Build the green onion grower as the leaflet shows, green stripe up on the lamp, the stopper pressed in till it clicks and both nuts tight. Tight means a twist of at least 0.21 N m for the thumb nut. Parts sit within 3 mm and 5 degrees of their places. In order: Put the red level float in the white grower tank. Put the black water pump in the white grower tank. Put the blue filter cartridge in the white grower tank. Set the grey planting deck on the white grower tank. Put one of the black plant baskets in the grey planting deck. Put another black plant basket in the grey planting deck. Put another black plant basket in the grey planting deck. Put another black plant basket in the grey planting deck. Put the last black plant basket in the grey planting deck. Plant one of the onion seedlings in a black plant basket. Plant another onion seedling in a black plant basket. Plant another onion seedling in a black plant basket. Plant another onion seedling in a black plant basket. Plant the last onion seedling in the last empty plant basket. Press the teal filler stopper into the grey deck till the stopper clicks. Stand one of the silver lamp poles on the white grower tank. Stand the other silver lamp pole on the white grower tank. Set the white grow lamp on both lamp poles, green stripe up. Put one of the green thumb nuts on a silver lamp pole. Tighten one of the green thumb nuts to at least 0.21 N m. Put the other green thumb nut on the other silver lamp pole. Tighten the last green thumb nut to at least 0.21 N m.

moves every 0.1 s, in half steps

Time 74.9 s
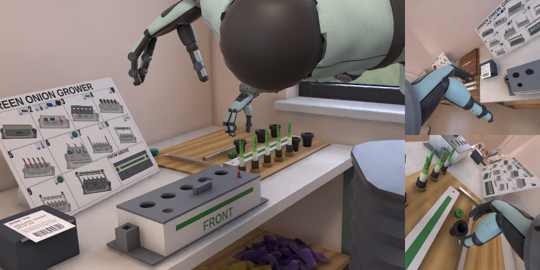C514 R523582594500600500419500441050t512508605i520570606m505571605e594532563 L484519427500600500599500483080t513510603i518411604m503410605e513502353

hold
hold
R502494495
R501494493
R500496496
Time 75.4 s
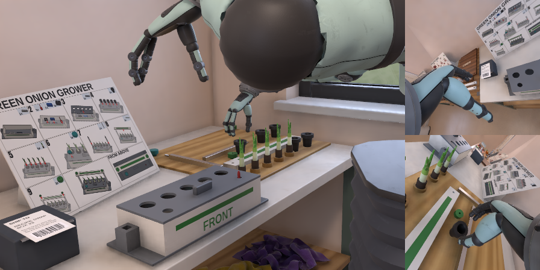C514 R523582594500600500419500441050t512508605i520570606m505571605e595532563 L484518427500600500599500483080t513510603i518411604m503410605e513502353

hold
hold
R501516497503500501500
R498536496
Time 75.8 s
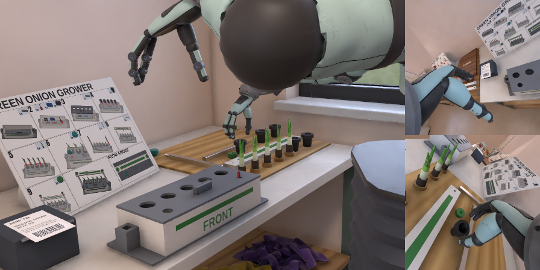C514 R523585594499600501419500441050t512508605i520570606m505571605e594533563 L484519427500600500599500483080t513510603i518411604m503410605e513502353

R498534496
R498522496
R501510497
hold
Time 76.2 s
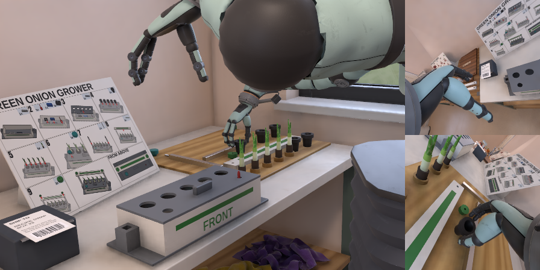C514 R523590594499600501419500441050t512508605i520570606m505571605e592535561 L484519427500600500599500483080t513510603i518411604m503410605e513502353

hold
Rt500502500i500498500m500497500
Rt500504500i500495500m500495500
Rm500495500
Rt500504500i500495500m500495500
